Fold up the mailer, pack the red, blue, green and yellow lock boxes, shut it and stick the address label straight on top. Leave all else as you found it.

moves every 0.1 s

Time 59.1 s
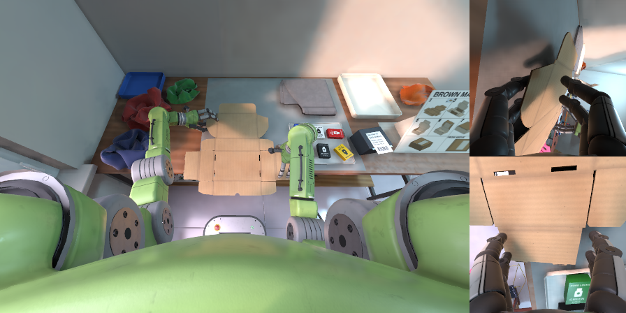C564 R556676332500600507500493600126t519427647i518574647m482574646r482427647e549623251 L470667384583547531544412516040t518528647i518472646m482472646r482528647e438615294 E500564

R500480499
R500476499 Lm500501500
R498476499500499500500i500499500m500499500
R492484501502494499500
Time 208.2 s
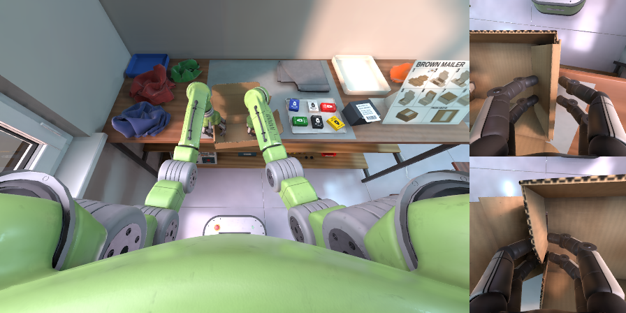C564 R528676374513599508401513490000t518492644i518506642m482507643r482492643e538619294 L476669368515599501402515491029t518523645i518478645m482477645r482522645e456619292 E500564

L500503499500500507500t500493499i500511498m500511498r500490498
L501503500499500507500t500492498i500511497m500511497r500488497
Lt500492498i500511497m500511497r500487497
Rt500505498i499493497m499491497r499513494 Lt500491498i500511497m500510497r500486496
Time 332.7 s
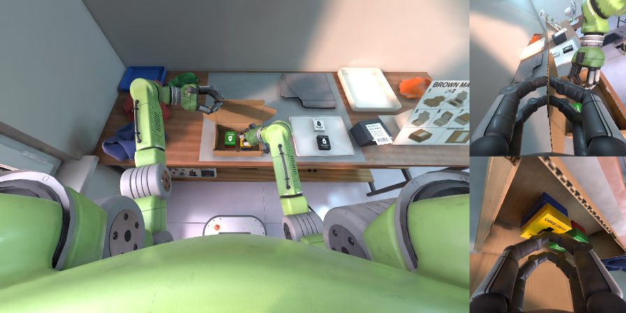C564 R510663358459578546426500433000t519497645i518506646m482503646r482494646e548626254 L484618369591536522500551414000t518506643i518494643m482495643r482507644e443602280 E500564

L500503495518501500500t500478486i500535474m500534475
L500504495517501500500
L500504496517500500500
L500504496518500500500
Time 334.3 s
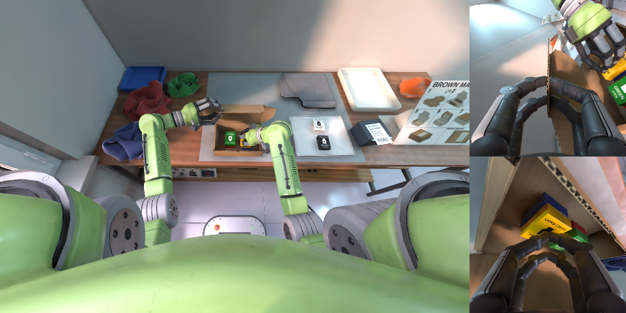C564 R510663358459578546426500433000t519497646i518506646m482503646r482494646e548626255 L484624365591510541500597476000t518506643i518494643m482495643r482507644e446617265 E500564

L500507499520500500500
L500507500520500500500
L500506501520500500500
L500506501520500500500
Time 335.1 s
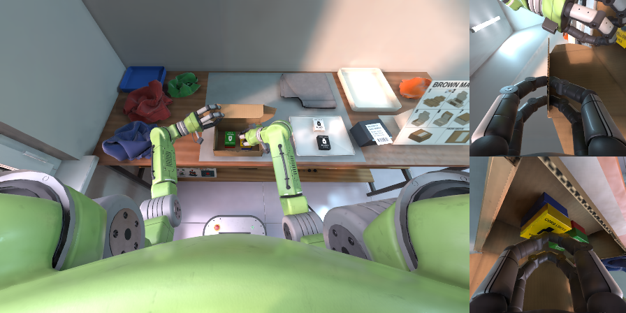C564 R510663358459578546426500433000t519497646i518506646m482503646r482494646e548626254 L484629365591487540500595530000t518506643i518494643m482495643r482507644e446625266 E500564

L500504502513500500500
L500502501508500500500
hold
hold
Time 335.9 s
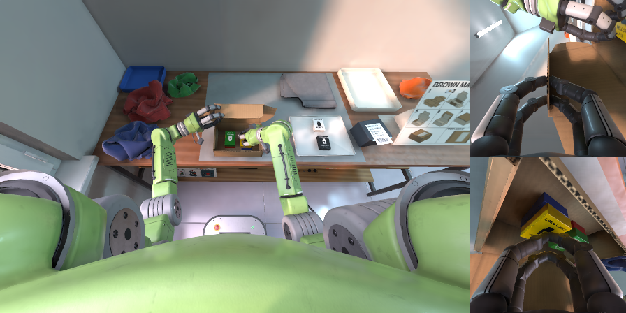C564 R510663358459578546426500433000t519497646i518506646m482503646r482494646e548626254 L484629365591486540500594534000t518507643i518493644m482495644r482509645e446625266 E500564

L487496493486500500500i500500499r500500499
L482498490488500500500i500503498m500501499r500498498
L477500489493500500500t500503500i500500498m500498499r500501498
L476501489t500509502i500494500m500490501r500508500
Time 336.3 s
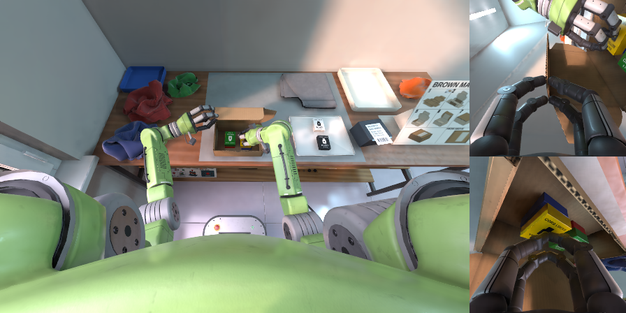C564 R510663358459578546426500433000t519497646i518506646m482503646r482494646e548626255 L476628361591494542500599515002t518508643i518490645m482494644r482509644e445624263 E500564

L485502493t500510502i500490500m500488502r500510501
Lt500508503i500490502m500490503r500508502
Li500494502m500494502
Lt500502501r500502501
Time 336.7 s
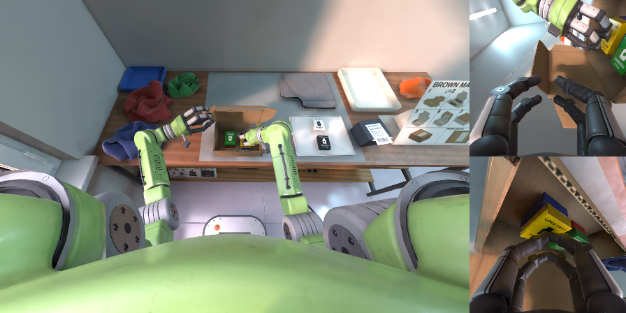C564 R510663358459578546426500433000t519497646i518506646m482503646r482494646e548626254 L472628360591494542500599515022t518518646i518481646m482482646r482519646e444624262 E500564

hold
L500500499t500501500m500499500
R502505497 L499500499501501501500
R503500496 L497499500503503503500m500499500
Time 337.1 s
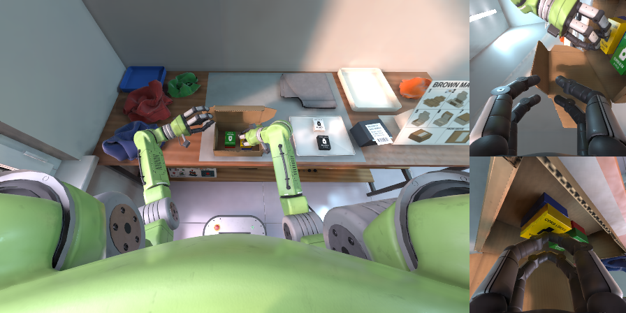C564 R511663358459579546426500433000t519497646i518506646m482503646r482494646e548625254 L472628359591494541499599516023t518519646i518480646m482481646r482519646e444624263 E500564

R506492495 L494497501506505506500t500501500i500499500m500499500r500501500
R508481494 L492495500510507509500
R510473494 L490494499512508511500t500501500m500499500r500502500
R512473494500498500500 L490493499513508511500
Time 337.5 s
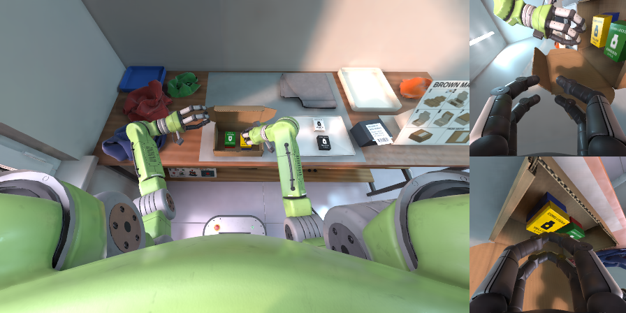C564 R514655355459579546426500433000t519497646i518506646m482503646r482494646e548624252 L468627359595501531489595530025t518520646i518479646m482480646r482520646e441622268 E500564

R516476495501495500500t499527482i500461471m500462470r500538472 L490494499513508511500t500501500m500499500
R521480497501493500500t499514491i500476485m500477485r500523486 L490494500513509512500
R524482498501491500500t500498499i500497498m500499498r500503498 L490494500513509512500t500501500i500499500m500499500
R526484499501489500500t500491501i500506500m500509500r500494501 L490494500512509511500
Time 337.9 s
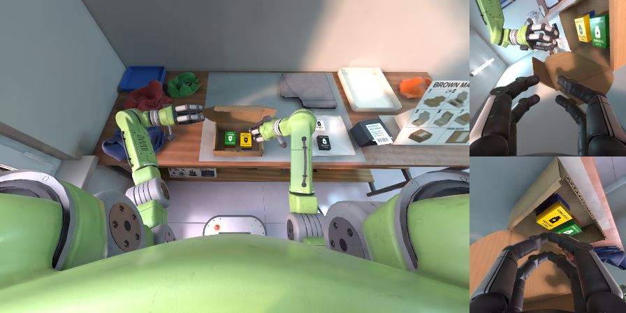C564 R523646354454578542434501425000t518494646i518506646m482505646r482493646e549621254 L464625359597512520479584550026t518521646i518479646m482479647r482521646e437619276 E500564

R526485499502489499500t500493501i500505501m500507501r500495501 L491495500512508511500
R526485499502489499500t500492501i500508501m500508501r500492501 L493495501513508512500
R525485499501489499500 L495496503513509512500t500501500m500499500r500501500
R526484501501489500500t500495500i500506500m500506500r500494500 L497498505513509512500
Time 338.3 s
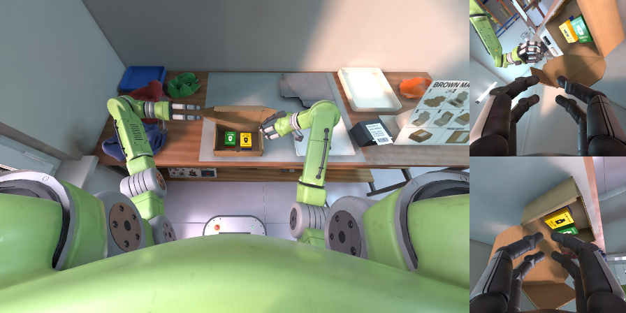C564 R534640354448578536447504416012t518486647i518514647m482513647r482486647e551618259 L461624360596525512474569567028t518522646i518478646m482478647r482522646e434615282 E500564

R524485504501488500500i500504500 L499499507513509511500
R521485507502487499500t500497500i500504500m500504500r500496500 L499500507512508511500
R518486510502487499500t500496500i500504500m500504500r500496500 L499499507512508512500
R515486513502487499500t500497500 L499499506513508512500
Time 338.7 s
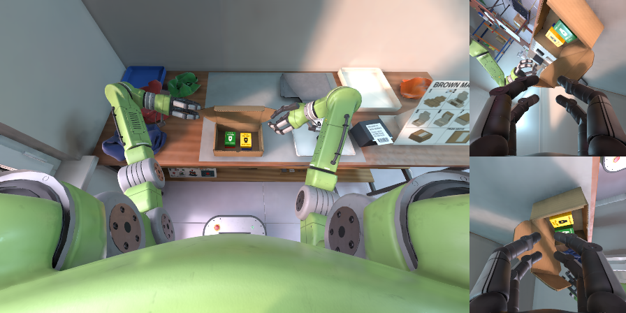C564 R542634357443577528463506407021t518481647i518518647m482518647r482482647e555613269 L460624363592539506473551581028t518522646i518478646m482478647r482522646e433612288 E500564

R512487515502487499500t500497500i500503500m500503500r500497500 L499498505513509511500i500499500
R510487516502488499500 L498498505513509511500
R509488517502488499500t500498500i500502500m500503500r500498500 L499499506513508511500
R508489517502487499500i500502500m500502500 L499499506513508512500
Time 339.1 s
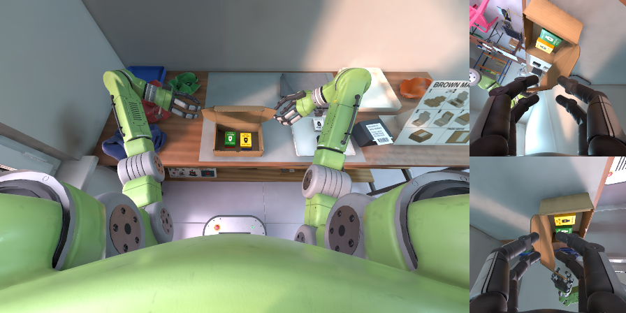C564 R546629364439577519481509402026t518479647i518521647m482521647r482479647e560606282 L459624366585553504477531592029t518522646i518477647m482478647r482522646e433609293 E500564

R508489518502487499500t500498500i500502500m500502500r500498500 L498499506512508512500
R507490518502488500500i500502500 L499499506512508511500
R503494515502490500500 L499499506513508511500r500501500
R496503510502493499500 L499500505513509511500e504494505
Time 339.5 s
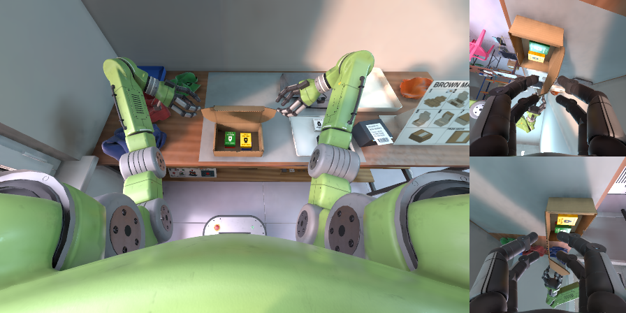C564 R548627371437577510498511401029t518477647i518523647m482522647r482478647e564599293 L458625369576565505485510598029t518522646i518477647m482478647r482522646e434608295 E500564

R492509505 L499499505513509511500
R491509501501499500500 L498499504513508511500
R494506499 L500501504512507511500
L504505504509506509500
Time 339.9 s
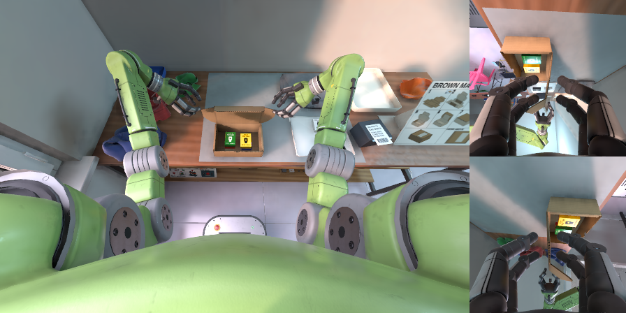C564 R545631372437577509500512401030t518477647i518523647m482522647r482477647e563601295 L458626372565575509497491600029t518522646i518477647m482478647r482523646e436608297 E500564

L508509504506504506500
L510512502503502503500
L509510500
hold
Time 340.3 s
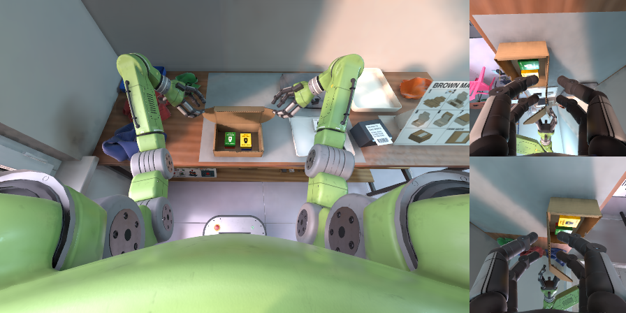C564 R545631372437577509500512401030t518477647i518523647m482522647r482477647e563601295 L461631373562577510500488599029t518522646i518477647m482478647r482523646e438612297 E500564

hold
hold
hold
R493508499501500500500t500503500i500497500m500498500r500502500 L507508499501500500500t500498500i500503500m500502500r500498500
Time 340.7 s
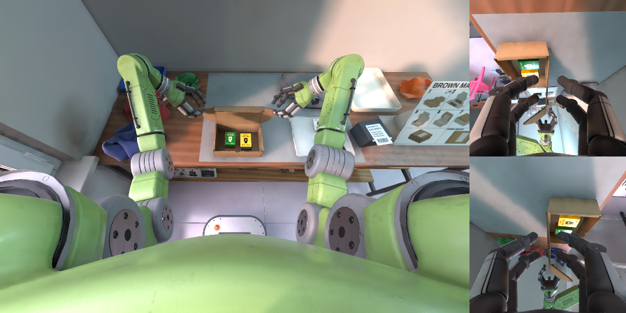C564 R545631373437577509500512401030t518477647i518523647m482522647r482478647e563601295 L462631373563577510500487599029t518522646i518477647m482478647r482523646e438612297 E500564

R487516499t500506498i500491497m500491497r500509497 L513516499502500500500t500496499i500506498m500506498r500494498
R485517499501500500500t500502500i500498500m500497500r500502500 L514517500t500486495i500521492m500521492r500479492
R488513500t500504500i500495500m500495500r500504500 L511513500t500497500i500503500m500504500r500497500
R491509500r500502501 L508509500t500498501i500501502m500501502r500500502
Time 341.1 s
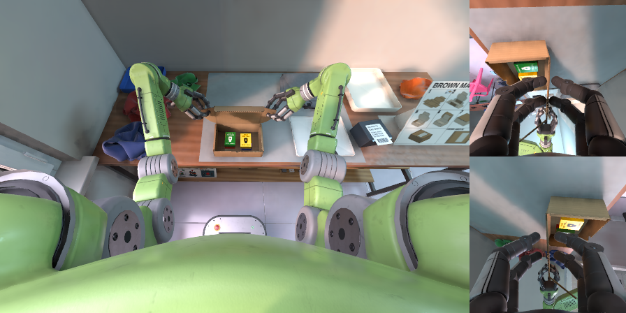C564 R539638373437577510500513401020t518482646i518518646m482517646r482482646e560606293 L467638373563577511500486599009t518514644i518489643m482489644r482512643e441617296 E500564

R494505499t500504500 L505506499t500504502i500495503m500495503r500505503
R498502499t500508497i500488495m500487495r500512495 Lt500490496i500515494m500514494r500485494
Rt500501500i500499500m500499500r500501500 Lt500499500i500502500m500502500r500499500
Rt500506498i500490497m500490497r500510497 Lt500490496i500515494m500515494r500486494
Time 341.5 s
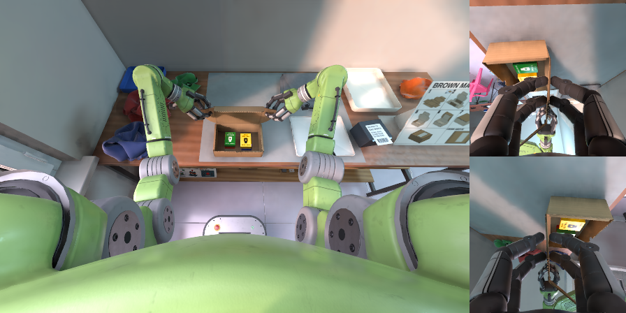C564 R538639373437577510500513401008t518487645i518511645m482510645r482489644e560607293 L468639373563577511500486599003t518511644i518492644m482492644r482510644e441618295 E500564

Rt500498502i500504503m500503503r500496503 L500499499t500484492i500523487m500524486r500476487
Rt500502502i500499502m500498502r500501502 Lt500474484i500535475m500536474r500464475
Rt500501502i500500502m500499502r500496502 Lt500477486i500532477m500533476r500466476
Rt500504500i500496500m500496500 Li500531477
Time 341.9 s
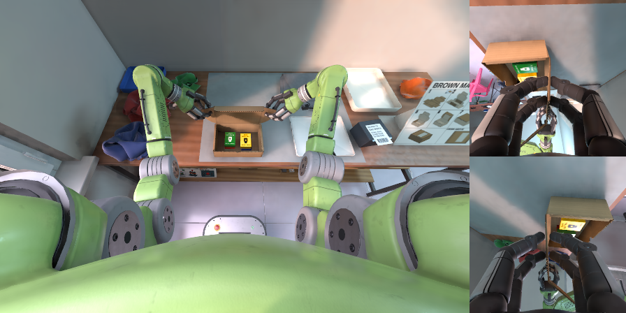C564 R538639373437577510500513401005t518489647i518510647m482509647r482488647e560607293 L468639373562577511500486599000t518508643i518496642m482495643r482507643e441618295 E500564

Rt500506500i500495500m500494500r500498500 Lr500467477
Rt500506500i500495500
Rt500505497i500493497m500492496r500508497
Rt500517490i500476486m500475485r500525488
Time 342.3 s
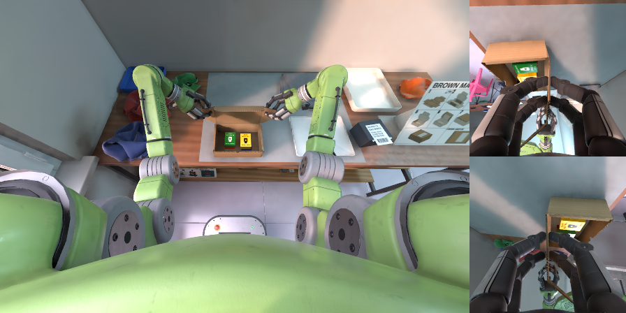C564 R538639373437577510500513401000t518491647i518507647m482506647r482490646e560607293 L468639373562577511500486599000t518508643i518496642m482495643r482507643e441618295 E500564

Rt500527481i500463472m500462471r500539475
Rt500531479i500460468m500460467r500539472
hold
Rt500529480r500537473
hold
hold
L499499498
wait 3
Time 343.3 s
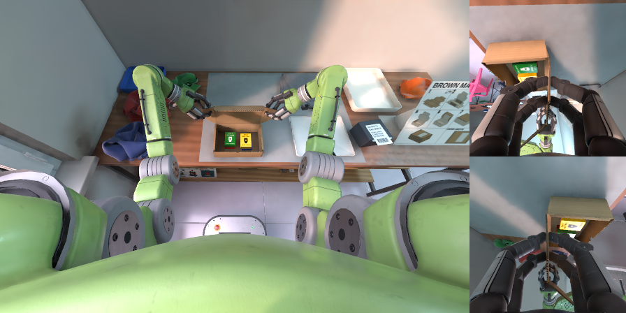C564 R538639373437577510500513401000t518493645i518505645m482505646r482492644e560607293 L468639373563577511500486599000t518508643i518496642m482495643r482507643e441618295 E500564

R501499498500503500500 L499499498500497499500
R500499496500507500500 L499499496500494499500
R500499494500510501500 L500499495500490499500
R500499493500513502500 L500499493500487498500
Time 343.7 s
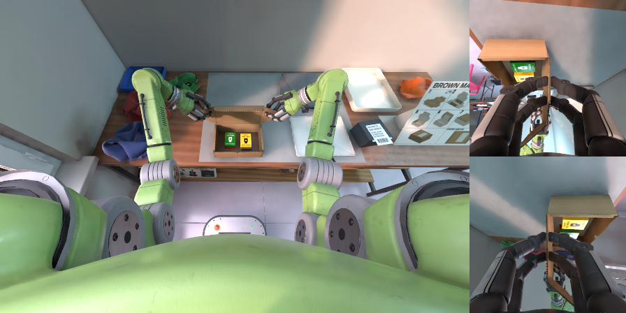C564 R538639372437576517490513401000t518493645i518505645m482505646r482492644e559610289 L468639372562576517489486598000t518508643i518496642m482495643r482507643e442620292 E500564

R499500493500516502500 L500500492501484497500
R499500493500518502500 L501500492500482497500
R498501492500519503500 L501500492500481498500
R498501492500520503500 L502500493500481498500
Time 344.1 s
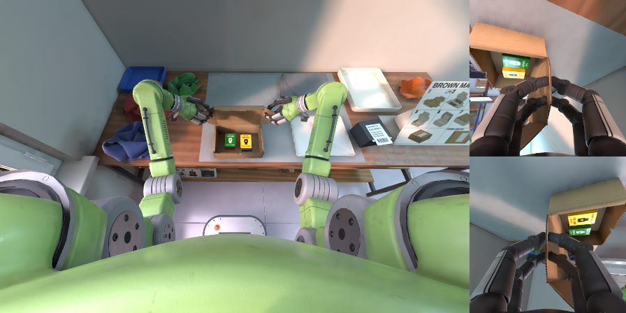C564 R538639370440574531468513406000t518493645i518505645m482505646r482492644e557615279 L469639370559575531467487594000t518508643i518496642m482495643r482507643e444626282 E500564

R497501492500519503500 L503501493500481497500
R497500493500519503500 L503501493500481496500
R496501494500519503500 L504501493500481497500i500530479
R496501494500519503500 L504501493500481497500
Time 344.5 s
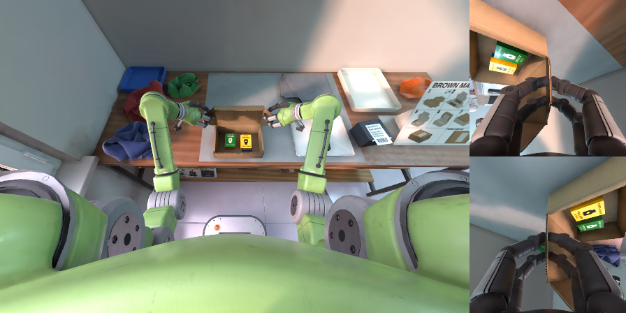C564 R536640368450572548440511421000t518493645i518505645m482505646r482492644e553620268 L470639368549572548440488579000t518508643i518496642m482494643r482507643e447631272 E500564

R496501493500519503500 L505501494500481497500
R495501494500519503500 L505500494500481497500
R495500494500520503500 L505500495500481497500
R494500495500520503500 L506500495500481497500
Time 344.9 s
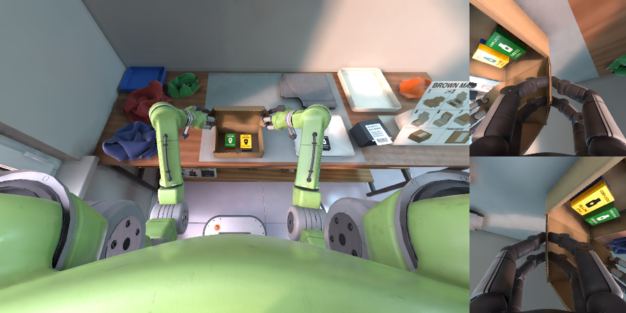C564 R534640366462570560420508441000t518493645i518505645m482505646r482493644e550622258 L472640366537571560420491560000t518508643i518496642m482494643r482507643e449633263 E500564

R494501495500519503500 L506500495500481497500
R494501495500519503500 L506501495501481497500
R494501496500519503500 L507500496501481497500
R493500497500519503500 L507500497500481497500
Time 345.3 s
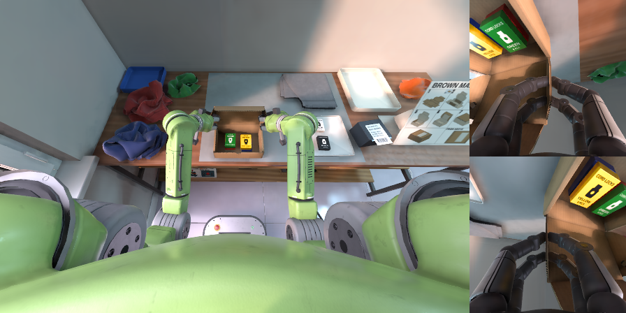C564 R532640365476569568408505462000t518493645i518505645m482505646r482493644e549623251 L474640365524570568408493539000t518508643i518496642m482494643r482507643e451635257 E500564

R493500498500519503500 L507500498500481496500
R493500498500519503500 L507500498500481496500
R493500498500518503500 L507500498500482497500
R493500499501517503500 L507499499500483498500
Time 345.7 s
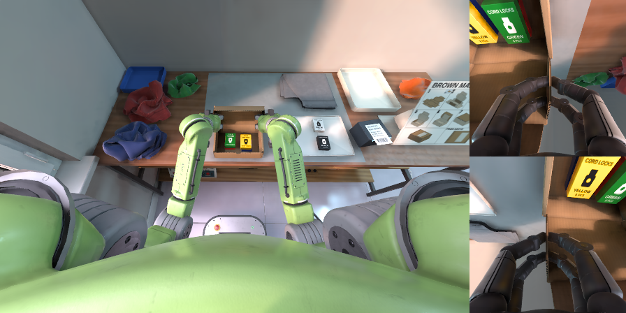C564 R530640365494569572400501491000t518493645i518505645m482505645r482493644e549623249 L476640365506569572401498510000t518508643i518496642m482494643r482507643e452635256 E500564

R494500499501514502500 L506500499500486498500
R495499499500511502500 L504500499501489498500
R496499499500507502500 L503499499501492498500
R497499499500505501500 L502499499500495499500
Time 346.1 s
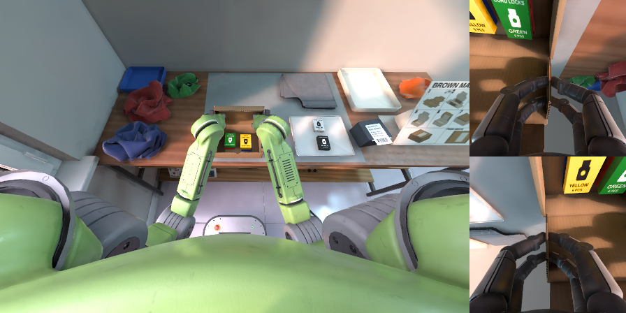C564 R528640365503568573400499505000t519493645i518505645m482505645r482492644e548623250 L478640365496569573400500495000t518508643i518496642m482495643r482507643e454634257 E500564

L501499499500497499500
R499499499500501501500
hold
hold
Li500529480r500467476
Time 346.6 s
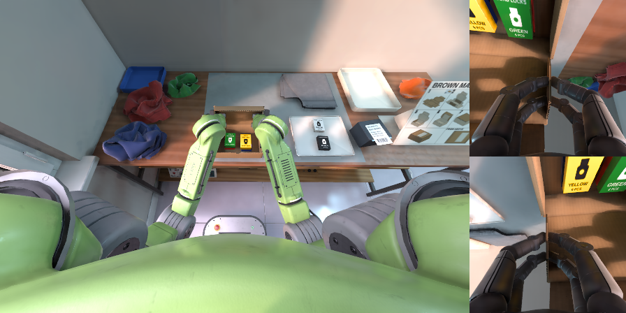C564 R528640365504568573400499507000t519493645i518505645m482504645r482492644e548623250 L478640365495569573400500493000t518508643i518496642m482495643r482507643e454634257 E500564

hold
R499500499 L501500499
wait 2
R499501497502500500500 L502501497502498499500
R499502495505501500500 L502502495505497499500
R499504492508501501500 L502504492508496499500
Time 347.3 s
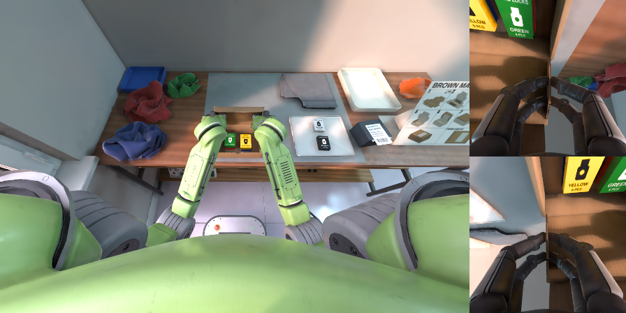C564 R528641364505566575400499508000t519493645i518505645m482504645r482492644e549624248 L478640364494566575400501491000t518508643i518496642m482495643r482507643e453635255 E500564

R499506489511501501500 L502506490511496499500
R499508487513501500500 L502508488513497499500
R499509487514500500500 L501509487514499500500
R499510488514500500500 L501510488515500500500
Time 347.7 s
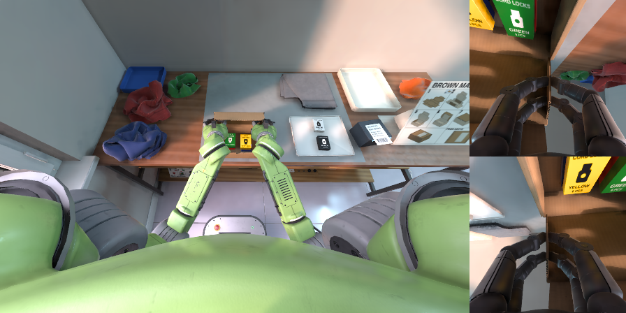C564 R528643360506552585400497508000t519493645i518505645m482504645r482492644e553627237 L478643360491553584401504487000t518508643i518496642m482495643r482507643e448637245 E500564

R500510488514500500500 L500510488514500500500
R500510490513500500500 L500509490513500500500
R500509492511500500500 L501508492511500500500
R499507494508500500500 L501507494508501500500
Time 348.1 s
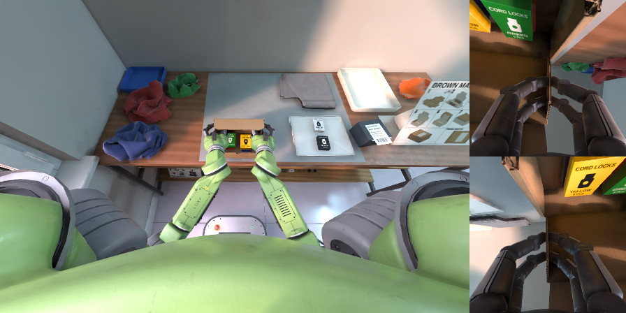C564 R528646356506536593400496508000t518493645i518505645m482504645r482492644e558629230 L479646357490537593401506487000t518508643i518496642m482495643r482507643e442638237 E500564

R499505496506499501500 L501505496506501500500
R499503497
R500502499 L501501499
R499501500500500500500
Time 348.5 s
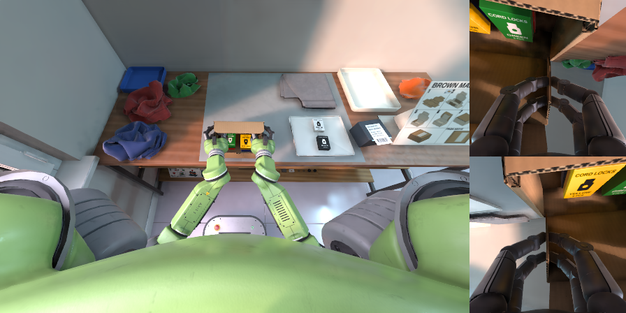C564 R528648355505531595400495507000t518493645i518505645m482504645r482492644e559630227 L479647356491532594401507488000t518508643i518496642m482495643r482507643e440638234 E500564

hold
L501500500500500500500
hold
hold
R500503498503500500500 L500503498503500500500
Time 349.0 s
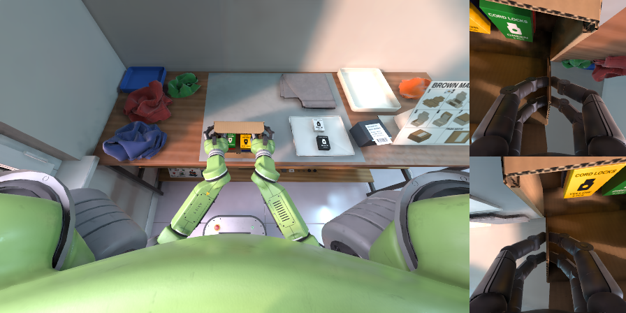C564 R528648355505531595400495507000t518493645i518505645m482504645r482492644e559630228 L479647356491531594401507488000t518508643i518496642m482495643r482507643e440638235 E500564

R500506497506500500500 L500505497506500500500
R500509495509500500500 L500508495509500500500
R500511495511500500500 L500510494511500500500
R500511495511500500500 L500510495511500500500
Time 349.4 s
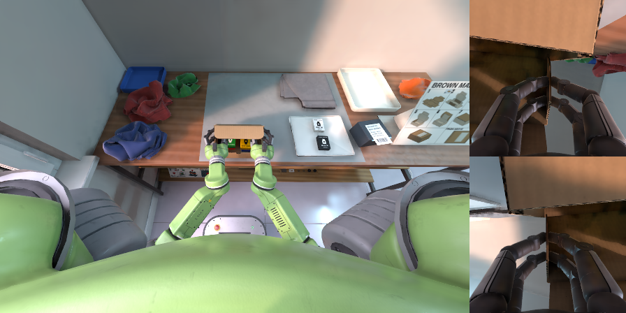C564 R528651354506517598400494507000t518493645i518505645m482504645r482493644e561632226 L479650354491518598401509489000t518508643i518496642m482495643r482507643e438639232 E500564

R499510495510500500500 L500509496510500500500
R500509496508500500500 L500508497509500500500
R500508497507499500500 L501508497508500500500i500528481r500467475
R500507498506499500500 L501506498506500500500
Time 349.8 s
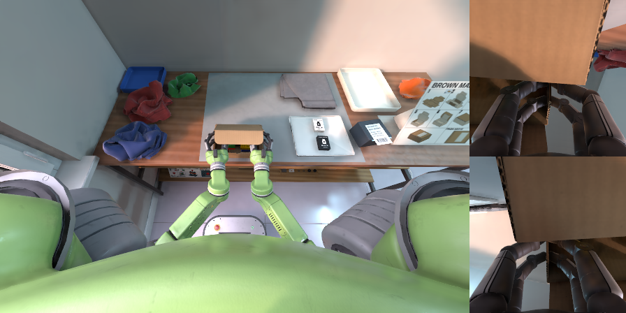C564 R528653352505506600400494506000t518493645i518505645m482504645r482492644e563635225 L479653352491506599401510490000t518508643i518496642m482495643r482507643e436639231 E500564

R499506499505500501500 L501505498505500500500
R499504499503500501500
hold
hold
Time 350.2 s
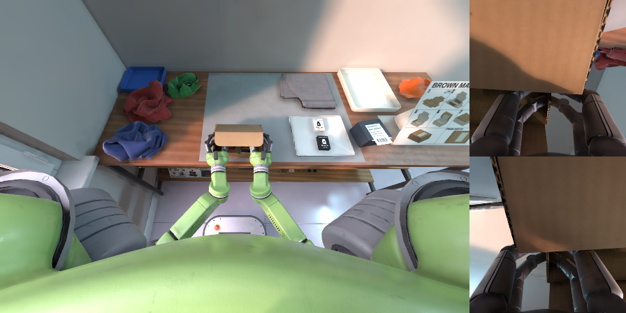C564 R528654352505502600400492506000t518493645i518505645m482504645r482492644e563636225 L479654352491503600401510490000t518508643i518496642m482495643r482507643e436640231 E500564

R501501500500498497500 L499500500500503502500
R502501500500495494500 L498500500500505505500
R503501500500494493500 L497500500500505507500
R503501500500495494500 L497500500500505506500
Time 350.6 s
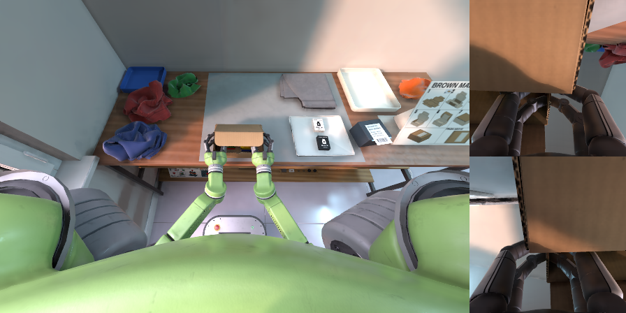C564 R529654352500501600400500500000t518493645i518505645m482504645r482492644e562636223 L478654352497502600400504497000t518508643i518496642m482495643r482507643e436639229 E500564

R501501500499497496500 L498500500500503504500
R500501500
R500501500500499500500
hold
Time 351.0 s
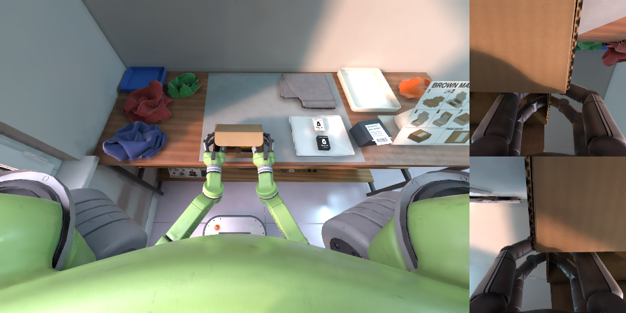C564 R529654352498502600400502498000t518493645i518505645m482504645r482492644e561635221 L477654352498502600400501498000t518508643i518496642m482495643r482507643e435639227 E500564

hold
Rt500522487i500469479m500469478r500529481
Rt500508496i500488494m500488494r500511495
Rt500499500i500500501m500500501r500500501
Rt500499500i500501500m500501500r500499500
Rt500499500i500502500m500502500r500499500
Rt500499499i500502499m500502499r500499499
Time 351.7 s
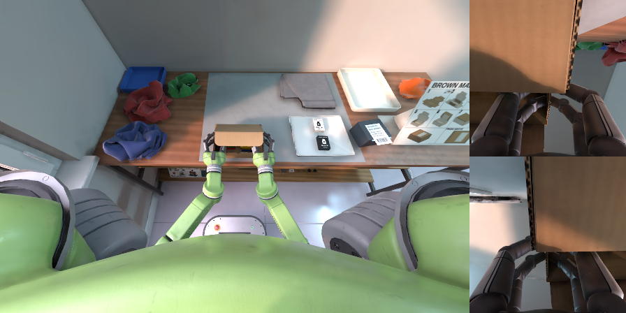C564 R529655352497501600400502497001t518490646i518507646m482506646r482490646e561635221 L477654352498502600400501498000t518508643i518496642m482495643r482507643e436639228 E500564

Rt500495500i500507500m500507500r500495500
Rt500492499i500509500m500511500r500491500
Rt500492500i500509501r500490501
Rt500496501m500506501r500495501
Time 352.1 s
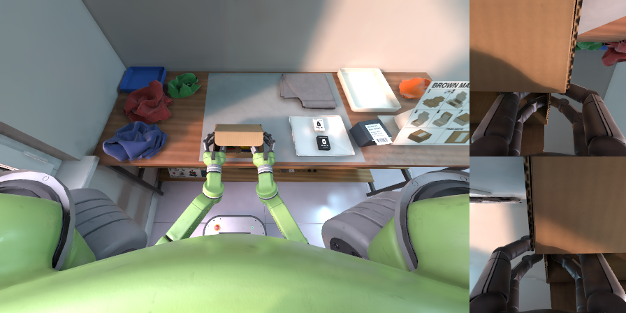C564 R529655352497502600400502497016t518483646i518515646m482515646r482482646e561635221 L478654352498502600400501498000t518508643i518496642m482495643r482507643e436639227 E500564

Rt500499501r500500501
hold
R500499498
R501499491500501500500
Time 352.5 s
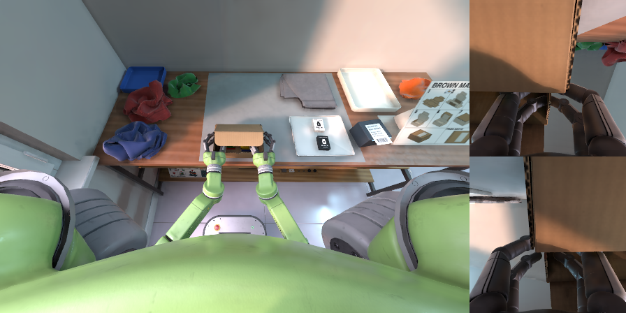C564 R529655351497502600400502497020t518482647i518517646m482518647r482482646e561635221 L478654352498502600400501498000t518508643i518496642m482495643r482507643e436639227 E500564

R502499482500502500500
R508499473500505500500
R515498470500509500500
R524499479500514500500
